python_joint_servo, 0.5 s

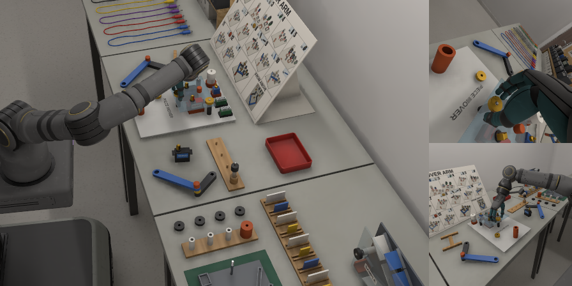R joints 43 65 92 75 -33 82 -67, 495 110 63, 1 0 -100, -19 98 0, 36, tips 13 15 105, 17 64 105, 3 63 105. Torso joints 345. Camera 353 -1159 1134, 14 69 -71, 99 -16 4
arm.servo_j([0.755, 1.138, 1.600, 1.315, -0.570, 1.437, -1.167])
arm.gripper.move(0.036)
arm.move_thumb(0.013, 0.015, 0.105)
arm.move_index(0.017, 0.064, 0.105)
arm.move_middle(0.003, 0.063, 0.105)
torso.move(0.345)

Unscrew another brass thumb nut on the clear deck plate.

arm.servo_j([0.842, 1.060, 1.609, 1.414, -0.550, 1.298, -0.979])
